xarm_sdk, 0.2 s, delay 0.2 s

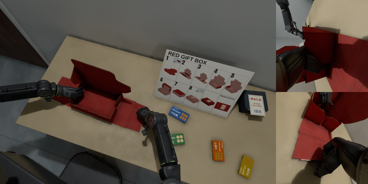R 534 -177 14, -2 -5 -100, 34 94 -5, 8, tips 13 11 91, 16 27 66, 5 36 62, -8 34 56, -18 33 50. L 497 213 23, 65 -1 -76, 3 100 1, 0, tips 12 -34 104, 17 -44 105, 4 -43 105, -10 -42 102, -23 -41 92. Base. Camera 287 -288 1027, 34 19 -92, 48 -88 0
right.set_servo_cartesian([534.4, -177.0, 13.9, -177.1, -0.2, 159.8])
right.set_gripper_position(85)
right.move_thumb(12.8, 11.0, 90.9)
right.move_index(16.4, 26.9, 65.9)
right.move_middle(5.1, 36.5, 62.4)
right.move_ring(-8.2, 33.7, 55.7)
right.move_little(-18.0, 32.8, 50.3)
left.set_servo_cartesian([497.0, 213.5, 22.5, 179.3, 40.4, 177.7])
left.set_gripper_position(0)
left.move_thumb(12.2, -33.8, 103.5)
left.move_index(16.8, -43.9, 105.1)
left.move_middle(3.9, -42.8, 104.9)
left.move_ring(-10.0, -41.7, 101.9)
left.move_little(-22.9, -40.6, 92.1)
base.move(0.0, 0.0, 0.0)

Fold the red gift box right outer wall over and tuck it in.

right.set_servo_cartesian([536.1, -174.9, -0.5, -177.0, -0.3, 159.8])
right.set_gripper_position(87)
right.move_thumb(13.1, 11.5, 90.5)
right.move_index(16.3, 26.8, 65.9)
right.move_middle(5.1, 36.5, 63.2)
right.move_ring(-8.3, 33.6, 56.2)
right.move_little(-17.6, 33.5, 50.3)
left.set_servo_cartesian([497.7, 214.0, 14.2, 179.2, 42.1, 177.6])
left.move_thumb(16.2, -62.1, 88.3)
left.move_index(16.4, -27.9, 97.3)
left.move_middle(4.5, -35.2, 100.9)
left.move_ring(-10.0, -39.6, 100.8)
left.move_little(-21.9, -39.0, 91.1)
base.move(-0.1, 0.0, 0.0)
